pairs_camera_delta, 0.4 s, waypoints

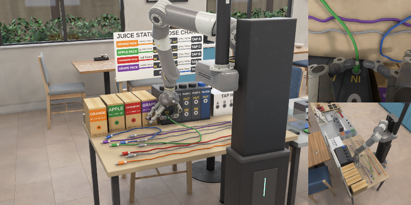R 81 95 1960, -3 90 43, -94 11 -31, 18, tips 0 -23 158, 30 119 162, 0 18 159, -30 116 164. Base. Camera 1508, -2 -96 -29

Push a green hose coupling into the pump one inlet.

position x=-2 y=-1 z=+2 rotation rx=+0.0 ry=-0.4 rz=-0.2 grip=+10 thumb thumb_x=+0 thumb_y=-4 thumb_z=+0 index index_x=+0 index_y=+7 index_z=-6 middle middle_x=+0 middle_y=+6 middle_z=+1 ring ring_x=+0 ring_y=+9 ring_z=-7 | base forward=+0 left=+0 turn_left=+0.0
